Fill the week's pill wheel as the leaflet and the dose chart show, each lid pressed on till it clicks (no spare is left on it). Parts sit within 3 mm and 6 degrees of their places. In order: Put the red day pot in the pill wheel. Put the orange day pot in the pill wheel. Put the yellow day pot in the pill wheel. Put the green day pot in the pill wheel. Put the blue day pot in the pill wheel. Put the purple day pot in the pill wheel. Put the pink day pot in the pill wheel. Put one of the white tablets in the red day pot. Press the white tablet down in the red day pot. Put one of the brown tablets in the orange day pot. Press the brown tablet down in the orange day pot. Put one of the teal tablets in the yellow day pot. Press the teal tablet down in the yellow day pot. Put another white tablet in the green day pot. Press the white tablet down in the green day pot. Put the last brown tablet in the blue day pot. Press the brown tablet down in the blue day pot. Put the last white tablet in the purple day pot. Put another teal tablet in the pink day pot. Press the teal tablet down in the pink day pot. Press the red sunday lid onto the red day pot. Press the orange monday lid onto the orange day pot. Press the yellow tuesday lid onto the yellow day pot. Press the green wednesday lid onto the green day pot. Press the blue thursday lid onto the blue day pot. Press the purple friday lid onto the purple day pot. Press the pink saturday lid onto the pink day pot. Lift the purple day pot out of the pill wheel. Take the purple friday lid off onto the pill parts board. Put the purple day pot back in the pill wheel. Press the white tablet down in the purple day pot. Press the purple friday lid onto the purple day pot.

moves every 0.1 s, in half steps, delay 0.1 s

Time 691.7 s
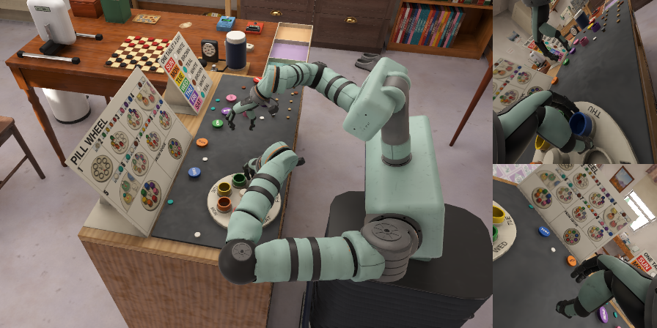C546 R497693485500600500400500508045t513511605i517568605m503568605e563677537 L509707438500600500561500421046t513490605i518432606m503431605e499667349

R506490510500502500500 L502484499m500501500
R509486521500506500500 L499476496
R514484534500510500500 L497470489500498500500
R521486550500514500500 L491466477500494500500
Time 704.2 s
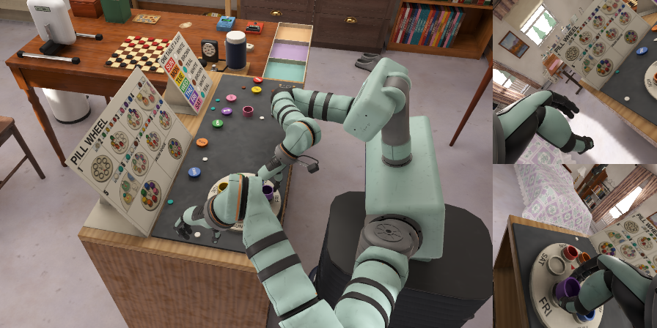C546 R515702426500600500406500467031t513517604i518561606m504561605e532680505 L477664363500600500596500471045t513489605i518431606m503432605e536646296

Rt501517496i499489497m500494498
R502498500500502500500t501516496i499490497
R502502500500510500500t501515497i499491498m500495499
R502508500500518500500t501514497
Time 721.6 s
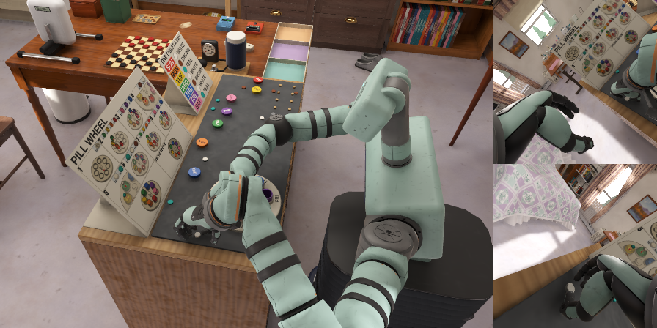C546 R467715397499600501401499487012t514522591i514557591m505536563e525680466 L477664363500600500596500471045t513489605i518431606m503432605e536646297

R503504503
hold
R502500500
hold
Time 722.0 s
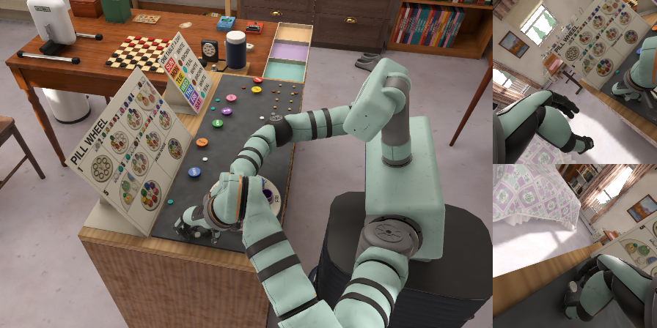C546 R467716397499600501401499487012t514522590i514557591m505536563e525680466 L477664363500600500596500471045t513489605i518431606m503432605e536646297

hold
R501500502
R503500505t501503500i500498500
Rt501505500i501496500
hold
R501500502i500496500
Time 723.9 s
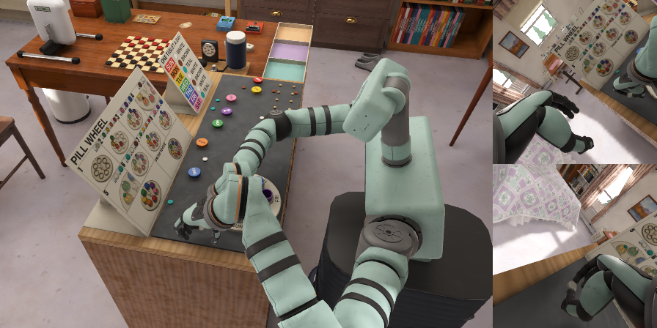C546 R472708399500600502401500486006t515525590i515551591m505536559e524677469 L477664363500600500596500471045t513489605i518431606m503432605e536646297

R570464534502496492500
R575476537502496490500
R574488535502496490500
R561498529502496490500
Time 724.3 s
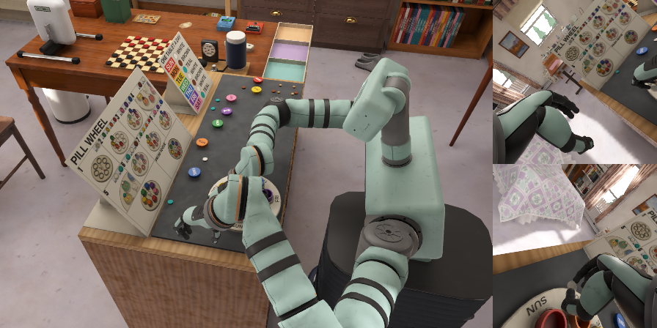C546 R487702407504600502402505483006t515526591i515551591m505536559e524673479 L477664363500600500596500471045t513489605i518431606m503432605e536646297

R548504524502496492500
R531506516
R518506509501498496500
hold
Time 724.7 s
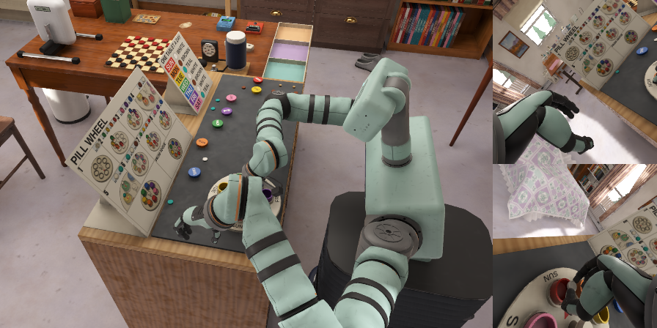C546 R495703411508600503402508481006t515526591i515551591m505536559e525672486 L477664363500600500596500471045t513489605i518431606m503432605e536646297

R506500501
hold
hold
hold
R501502502
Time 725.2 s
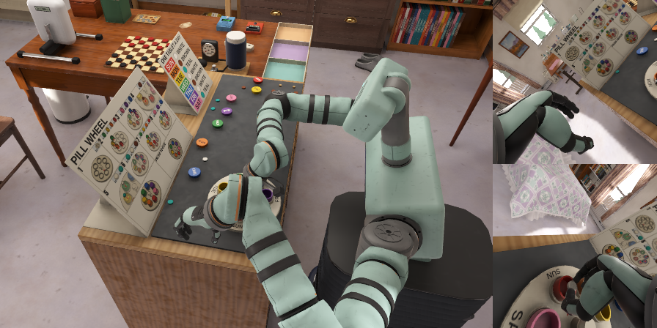C546 R496704411509600504402510480006t515526591i515551591m505536559e526672487 L477664363500600500596500471045t513489605i518431606m503432605e536646297

R501506502t500501499i500499500
R502504500t500501500
Rt500499500i500501500
Rt500498500i500501500
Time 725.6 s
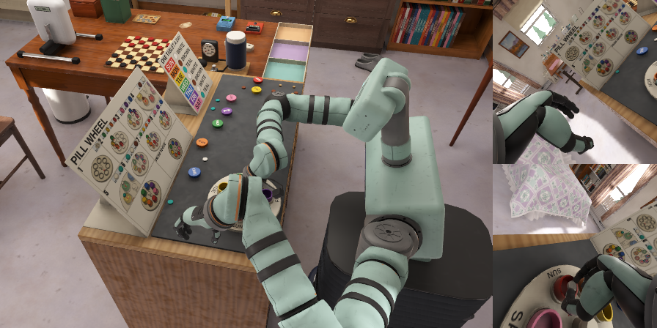C546 R496705411509600504402510480006t515526591i515551592m505536559e526673487 L477664363500600500596500471045t513489605i518431606m503432605e536646297

Rt500497500i500502500
Rt500497500i500503500
Ri500504500m500500501
Ri499503500m500500502
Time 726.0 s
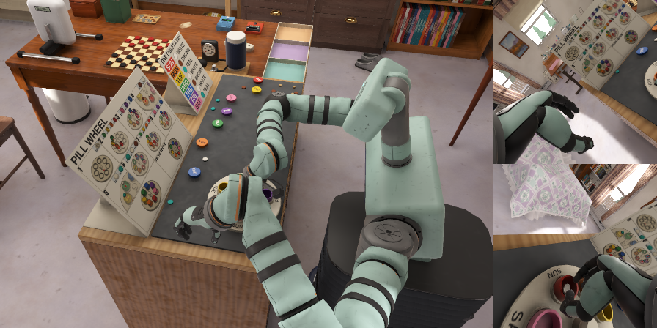C546 R496705411509600504402510480010t515523591i515554592m505536559e526673487 L477664363500600500596500471045t513489605i518431606m503432605e536646297

Rm500500503
hold
Ri500501500
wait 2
R502492500t499495500i499505500
R500486500t499489501i499510500
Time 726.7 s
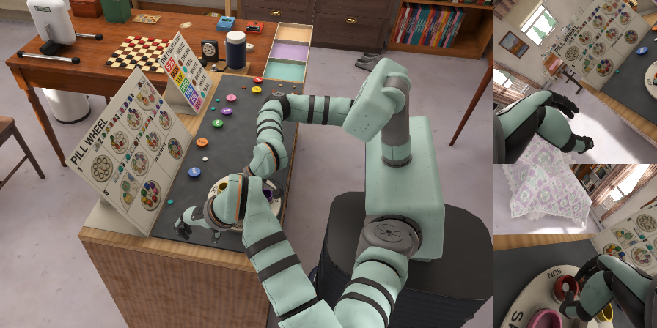C546 R496705411509600504402510480012t515522591i514557592m505536562e526673487 L477664363500600500596500471045t513489605i518431606m503432605e536646297

R496482499500500502500t498487503i498515504
R492482498499498504500t499484509i499518510
R488482497t499485512i500514512
R486484497497498503500
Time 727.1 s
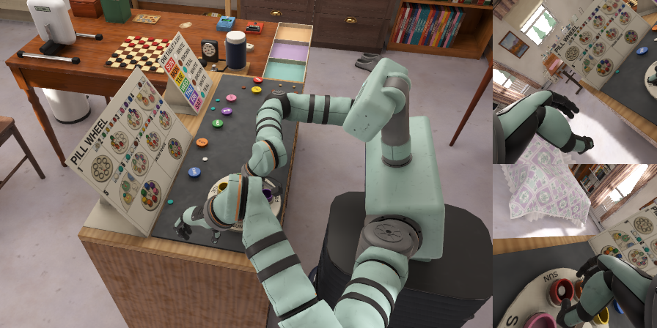C546 R494703411508600504402509480032t513509594i512572596m505536562e525672486 L477664363500600500596500471045t513489605i518431606m503432605e536646297

R484488496497496505500i500503503
R483492496499496506500t500498501
R483494496499496506500
R483496496497496505500
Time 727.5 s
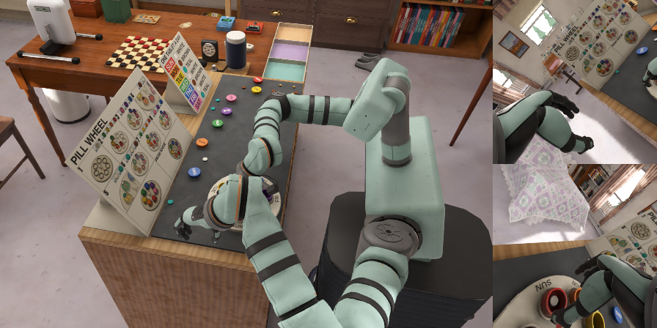C546 R490701409505600502403506477048t513498604i513581604m505536562e525673485 L477664363500600500596500471045t513489605i518431606m503432605e536646297

R483498496497498505500
R486500497499498506500e499522494
R490500498499498504500
R492502498500498502500
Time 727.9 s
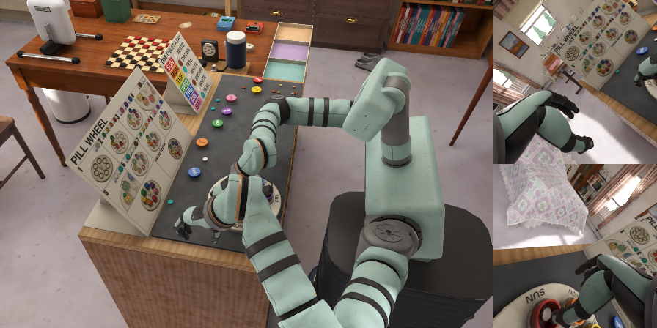C546 R486701408501600501403502475048t513498604i512581604m505536562e525675484 L477664363500600500596500471045t513489605i518431606m503432605e536646297

R496502501500498502500
R500502500
R502500500498500501500
R502500500
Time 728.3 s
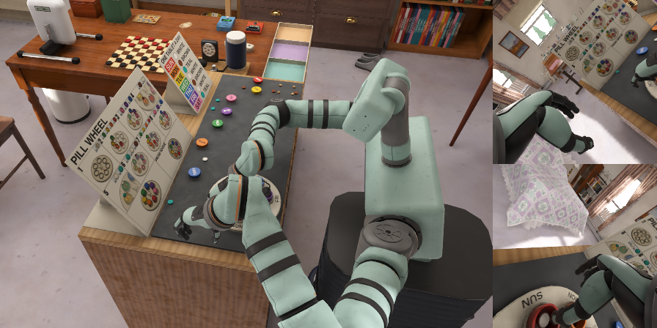C546 R484702408500600501404501474048t513498604i512581604m505536562e525677483 L477664363500600500596500471045t513489605i518431606m503432605e536647297

R502508500
R502520500
R503520503
R503516503
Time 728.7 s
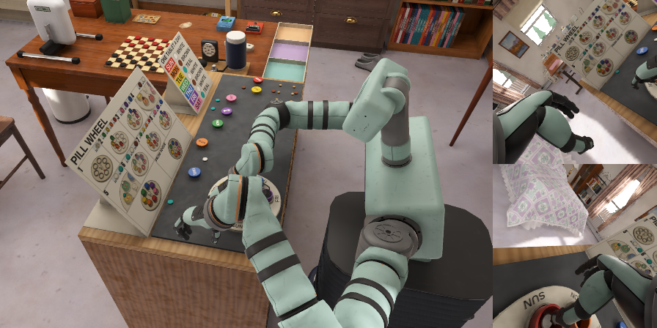C546 R484705407500600500403500474048t513498604i512581604m505536562e525679483 L477664363500600500596500471045t513489605i518431606m503432605e536647297

R506508501
hold
R508502502
R508500502
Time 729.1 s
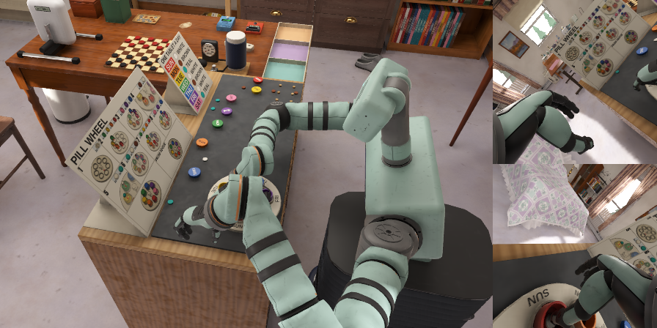C546 R485707407500600500404500474049t512497604i512581604m505536562e526681484 L477664363500600500596500471045t513489605i518431606m503432605e536646297

R506492501
R504482501
R504474501
R504472501
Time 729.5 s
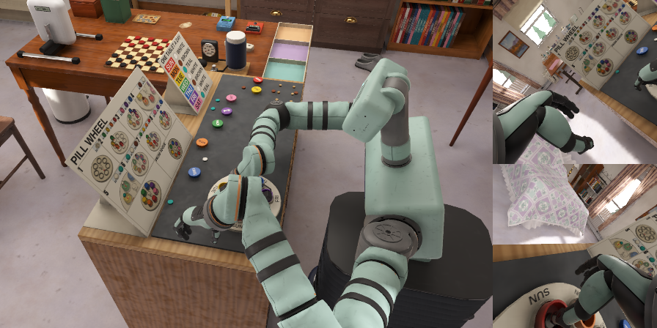C546 R485705408500600500404500474049t513498604i512581604m505536562e525680484 L476664363500600500596500471045t513489605i518431606m503432605e536647297

R503482503
hold
hold
R502496500
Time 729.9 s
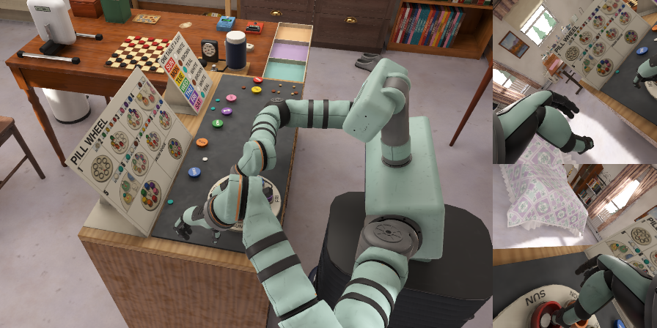C546 R485702408500600500404500474049t513498604i512581604m505536562e525677484 L477664363500600500596500471045t513489605i518431606m503432605e536647297

hold
hold
R504492509500502500500t500504496i500494493
R503486519500504500500t500509490i500488487
R506482534500508500500t500512487i501489488
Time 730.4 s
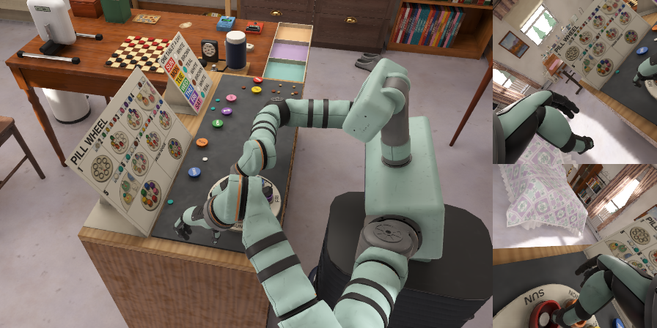C546 R485701409500600500403500475044t513500602i512576602m505536562e525677484 L477664363500600500596500471045t513489605i518431606m503432605e536647297

R508484551500512500500t500511490i501490493
R508484570500516500500t500510495i501490498
R510486585500520500500t501510498i501489499
R511490597502524500500t501505499i501495499e526492568
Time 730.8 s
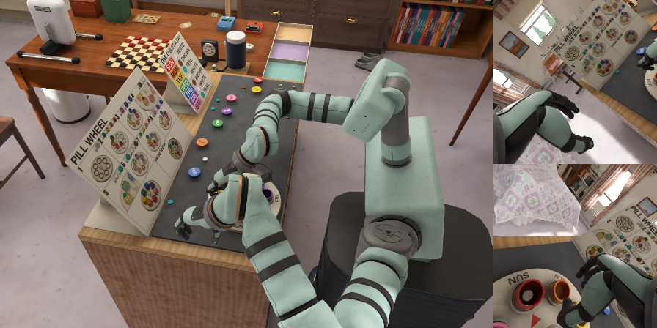C546 R486698421500600500401500485024t513514591i513563592m505536562e527674493 L477664363500600500596500471045t513489605i518431606m503432605e536647297

R511492606502526499500i501496500e532494572
R513494608500526498500i500498500
R513496608500526498500
R511496608502528499500t500503500
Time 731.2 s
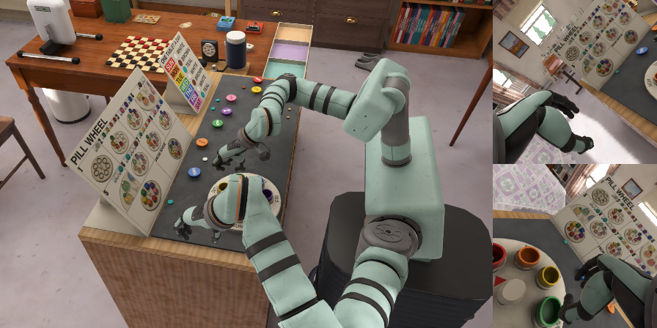C546 R488698444500600500400500504017t514518590i514557591m505536562e534672510 L477664363500600500596500471045t513489605i518431606m503432605e536647297

R510498610502528499500t500504500
R510498610502526500500t500502500i500498500e555500561
R513498608502526500500t500506498i501493497m500500499e556502555
R513498608500526498500t500501500i500499500m500500501e558498549
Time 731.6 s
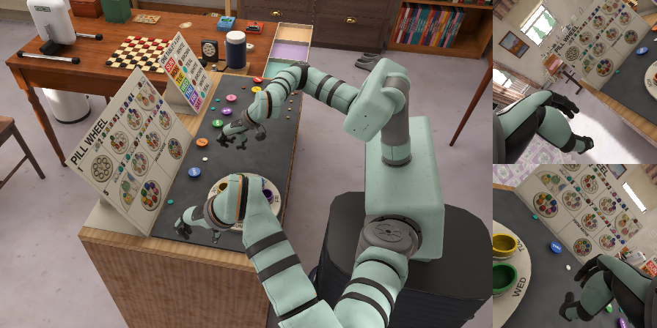C546 R490698468499600501403499524013t514520590i514556591m505536562e546670525 L477664363500600500596500471045t513489605i518431606m503432605e536647297

R511496608500526498500i500502501e559496545
R511496608502528500500t500499501
R511498608502528500500
R511498608502526500500
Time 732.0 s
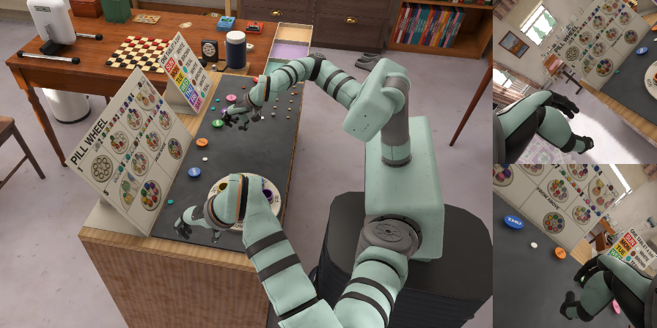C546 R492698492500600501410500543012t514522590i515556592m505536563e560668536 L477664363500600500596500471045t513489605i518431606m503432605e536647297

R513498608502526499500
R513496606502526500500
R511496606502526500500
R511498606502526500500
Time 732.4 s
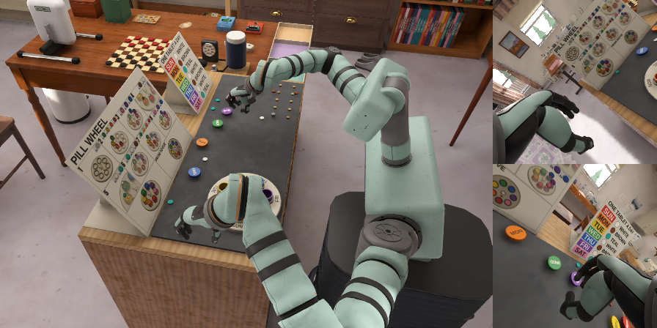C546 R494698516500600501420499560012t514522590i515557592m505536563e573666542 L477664363500600500596500471045t513489605i518431606m503432605e536647297

R511498606502526500500
R511498606502526500500
R511498606502526500500
R513498606502528500500
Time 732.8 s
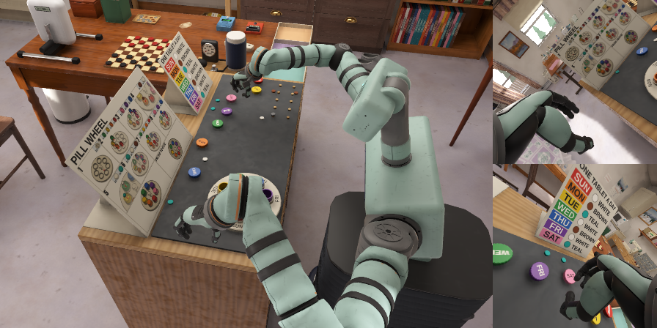C546 R496698539501600501434499575012t514522590i515557592m505536563e582664545 L477664363500600500596500471045t513489605i518431606m503432605e536647297

R512498604502526500500
R510508595502524500500
R510520585502522500500
R508534568502518500500
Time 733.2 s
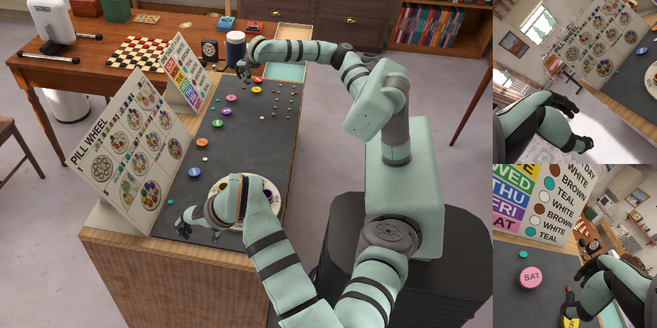C546 R498699561501600501449499586012t514522590i515557592m505536563e584664545 L477664363500600500596500471045t513489605i518431606m503432605e536647297

R506544551502512500500
R504546532502508500500
R502540517
R502526507502502500500
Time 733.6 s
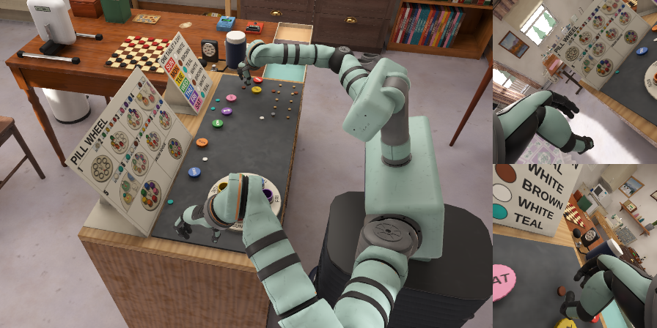C546 R499709572501600502457499590012t514522590i515557592m505536563e584667546 L477664363500600500596500471045t513489605i518431606m503432605e536647297

R502512499
R501504496500500500500
hold
hold
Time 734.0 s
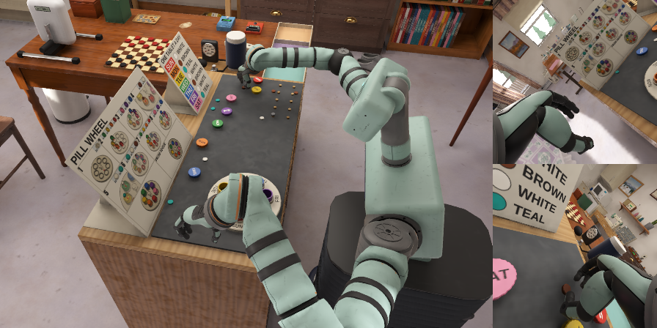C546 R499712572501600502457499590012t514522590i515557592m505536563e584669546 L477664363500600500596500471045t513489605i518431606m503432605e536647297

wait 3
R503496497
hold
hold
R500496498
hold
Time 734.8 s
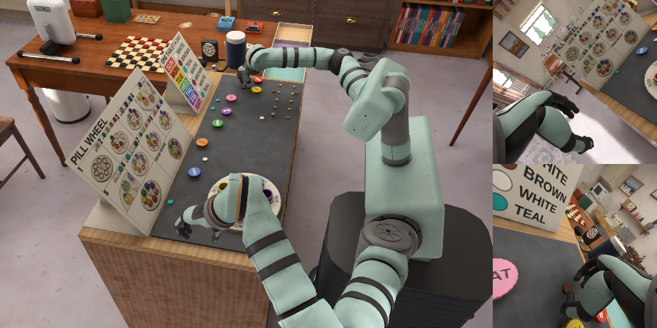C546 R499712572501600502457499590012t514522590i515557592m505536563e584669546 L477664363500600500596500471045t513489605i518431606m503432605e536647297

hold
R502504499
R502512499
R502514499
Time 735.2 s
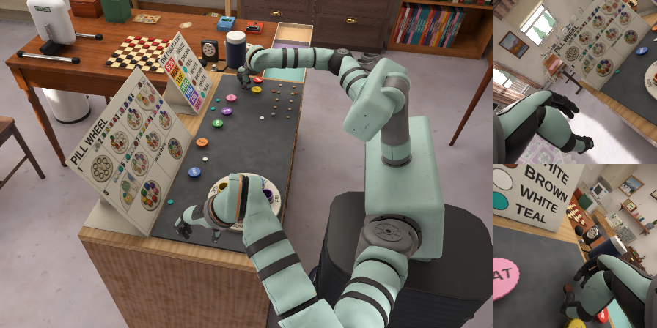C546 R499713572501600502457499590012t514522590i515557592m505536563e584669546 L477664363500600500596500471045t513489605i518431606m503432605e536647297

R502508500
R502504500
R502502499
hold
R502502499i499500500
